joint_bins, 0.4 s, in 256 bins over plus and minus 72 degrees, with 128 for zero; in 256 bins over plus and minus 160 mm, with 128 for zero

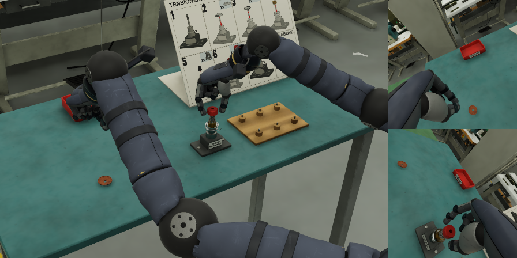R joints 80 4 -47 59 46 -83 15, 701 -1 113, 0 0 -100, 91 42 0, 11, tips 1 28 125, 31 64 126, 7 44 71, -9 41 64, -21 41 57. L joints 89 31 -49 52 61 -82 16, 736 290 183, 1 -17 -98, -100 0 -1, 0, tips 15 -40 124, 17 -51 125, 7 -44 68, -10 -41 61, -22 -40 55. Torso joints 551. Base. Camera -95 804 852, 60 -56 -58, -67 -74 3

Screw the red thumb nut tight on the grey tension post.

128 128 128 128 128 128 128 0 135 135 128 123 121 126 128 128 128 128 128 128 128 128 128 128 128 128 128 128 128 128 1 128 128 128 128 128 128 128 128 128 128 128 128 128 128 128 128 128 128 128
